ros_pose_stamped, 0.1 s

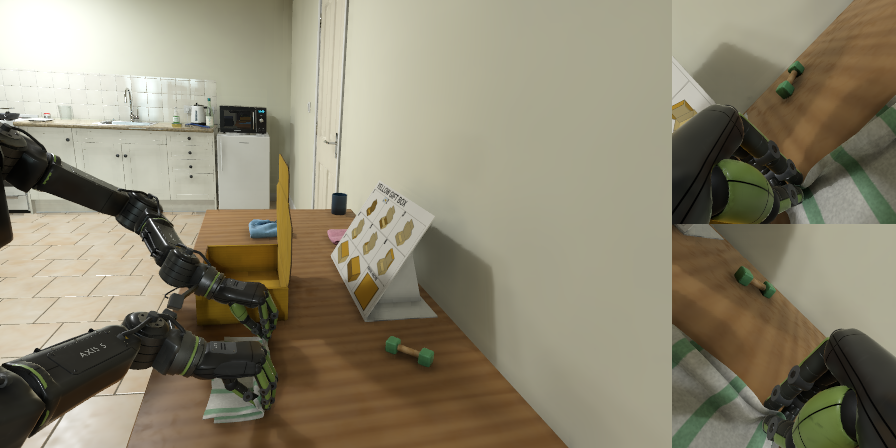R 561 -123 30, 42 -2 -91, 90 13 42, 0, tips 16 34 124, 22 47 125, 4 45 125, -12 47 122, -28 49 109. L 571 71 29, 42 -3 -91, -88 22 -42, 0, tips 15 -39 125, 21 -51 126, 4 -50 126, -12 -47 122, -27 -49 109. Base. Camera 545 -701 511, 20 93 -29, 98 -19 5
right_pose: {position: {x: 0.5613, y: -0.1231, z: 0.0304}, orientation: {x: 0.646, y: 0.732, z: 0.135, w: 0.170}}
right_gripper: {position: 0.0000}
right_thumb: {thumb_x: 0.0156, thumb_y: 0.0336, thumb_z: 0.1236}
right_index: {index_x: 0.0217, index_y: 0.0472, index_z: 0.1246}
right_middle: {middle_x: 0.0041, middle_y: 0.0453, middle_z: 0.1245}
right_ring: {ring_x: -0.0122, ring_y: 0.0473, ring_z: 0.1217}
right_little: {little_x: -0.0278, little_y: 0.0494, little_z: 0.1093}
left_pose: {position: {x: 0.5705, y: 0.0715, z: 0.0292}, orientation: {x: -0.607, y: 0.764, z: -0.145, w: 0.161}}
left_gripper: {position: 0.0000}
left_thumb: {thumb_x: 0.0146, thumb_y: -0.0389, thumb_z: 0.1254}
left_index: {index_x: 0.0214, index_y: -0.0507, index_z: 0.1258}
left_middle: {middle_x: 0.0043, middle_y: -0.0500, middle_z: 0.1258}
left_ring: {ring_x: -0.0123, ring_y: -0.0466, ring_z: 0.1220}
left_little: {little_x: -0.0271, little_y: -0.0493, little_z: 0.1094}
base: {forward: 0.0000, left: 0.0000, turn_left: 0.000}

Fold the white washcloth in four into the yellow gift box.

right_pose: {position: {x: 0.5598, y: -0.1239, z: 0.0327}, orientation: {x: 0.646, y: 0.732, z: 0.135, w: 0.170}}
right_thumb: {thumb_x: 0.0157, thumb_y: 0.0397, thumb_z: 0.1216}
right_index: {index_x: 0.0206, index_y: 0.0449, index_z: 0.1235}
right_middle: {middle_x: 0.0042, middle_y: 0.0474, middle_z: 0.1246}
right_ring: {ring_x: -0.0127, ring_y: 0.0508, ring_z: 0.1222}
right_little: {little_x: -0.0283, little_y: 0.0524, little_z: 0.1098}
left_pose: {position: {x: 0.5699, y: 0.0717, z: 0.0330}, orientation: {x: -0.607, y: 0.764, z: -0.145, w: 0.161}}
left_thumb: {thumb_x: 0.0157, thumb_y: -0.0503, thumb_z: 0.1211}
left_index: {index_x: 0.0209, index_y: -0.0452, index_z: 0.1238}
left_middle: {middle_x: 0.0043, middle_y: -0.0495, middle_z: 0.1243}
left_ring: {ring_x: -0.0128, ring_y: -0.0506, ring_z: 0.1225}
left_little: {little_x: -0.0281, little_y: -0.0523, little_z: 0.1099}
base: {forward: 0.0000, left: 0.0001, turn_left: 0.000}
